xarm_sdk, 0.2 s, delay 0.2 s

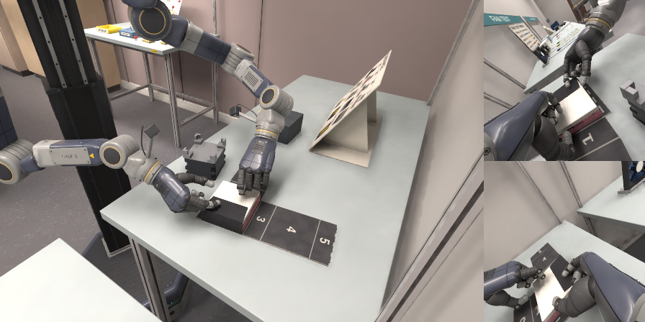R 450 175 56, 18 88 -43, 94 -28 -20, 27, tips 15 18 125, 16 75 126, 6 44 74, -10 40 65, -21 39 60. L 468 271 38, 6 -10 -99, -53 84 -12, 23, tips 16 -22 106, 16 -76 110, 6 -44 74, -10 -40 66, -21 -39 60. Base. Camera 904 -73 527, -65 48 -58, 58 82 3
right.set_servo_cartesian([450.3, 174.5, 56.5, -155.0, -61.5, 50.8])
right.set_gripper_position(238)
right.move_thumb(14.8, 17.5, 124.6)
right.move_index(16.2, 75.2, 125.7)
right.move_middle(6.3, 43.5, 74.0)
right.move_ring(-9.9, 39.8, 65.4)
right.move_little(-21.4, 39.2, 59.8)
left.set_servo_cartesian([467.7, 271.4, 38.4, -173.3, -0.3, -147.8])
left.set_gripper_position(205)
left.move_thumb(16.3, -21.7, 106.3)
left.move_index(15.8, -76.1, 110.2)
left.move_middle(6.4, -43.6, 74.3)
left.move_ring(-10.0, -40.2, 66.2)
left.move_little(-21.0, -39.1, 59.6)
base.move(0.0, 0.0, 0.0)

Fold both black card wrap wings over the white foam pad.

right.set_servo_cartesian([450.3, 174.1, 50.1, -154.3, -60.4, 50.4])
right.set_gripper_position(230)
right.move_thumb(14.8, 17.1, 124.4)
right.move_index(12.6, 74.2, 125.2)
right.move_middle(6.3, 43.6, 74.2)
right.move_ring(-9.8, 41.8, 67.4)
right.move_little(-21.0, 39.3, 59.4)
left.set_servo_cartesian([436.3, 314.5, 53.5, -172.8, -0.4, -148.8])
left.set_gripper_position(195)
left.move_thumb(16.2, -21.5, 106.3)
left.move_index(16.8, -73.1, 107.4)
left.move_middle(6.4, -43.7, 74.6)
left.move_ring(-9.4, -40.3, 66.1)
left.move_little(-21.0, -38.9, 59.5)
